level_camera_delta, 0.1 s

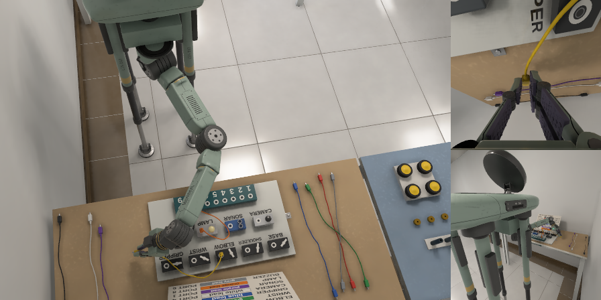R -217 1467 240, -58 81 -9, 4 -8 -100, 13. Base. Camera 1533, 5 92 40, 100 -6 0

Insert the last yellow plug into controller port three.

R525453506490513485487
